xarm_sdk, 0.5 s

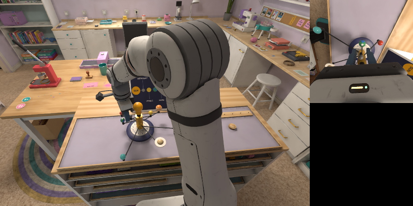R 488 221 145, 0 0 -100, 95 31 0, 30. Base. Camera 7 141 658, 73 -8 -67, -11 -99 0
arm.set_servo_cartesian([488.3, 220.6, 144.7, 179.9, 0.1, 108.1])
arm.set_gripper_position(236)
base.move(0.0, 0.0, 0.0)

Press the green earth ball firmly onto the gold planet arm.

arm.set_servo_cartesian([485.8, 239.2, 132.2, 180.0, 0.1, 108.1])
arm.set_gripper_position(267)
